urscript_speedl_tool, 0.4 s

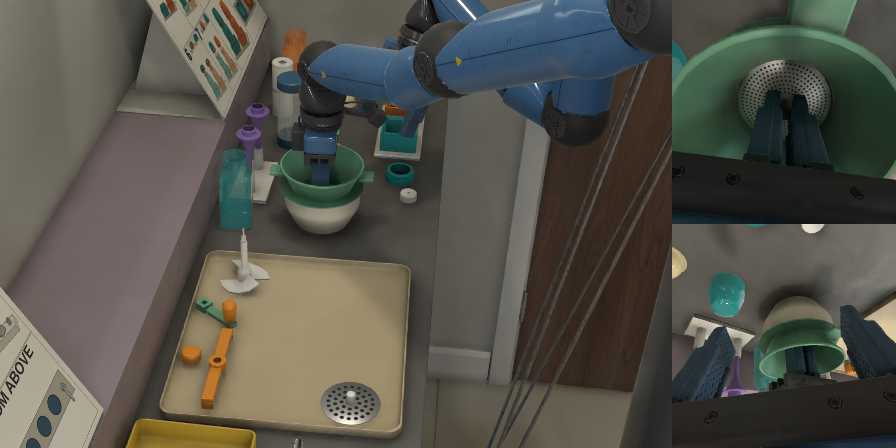R 108 889 1575, -33 90 -28, 64 -1 -77, 94. L 0 970 1477, 0 100 0, -6 0 -100, 11. Base. Camera 1034, 2 58 82, 100 -3 0

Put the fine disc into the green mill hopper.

speedl(in_tool([0.000, 0.000, 0.000, 0.00, 0.00, 0.00]), a=5) # right
rq_move(0) # right
speedl(in_tool([0.001, 0.002, 0.000, 0.00, 0.00, 0.00]), a=5) # left
rq_move(164) # left
set_base([0.000, 0.000, 0.000])
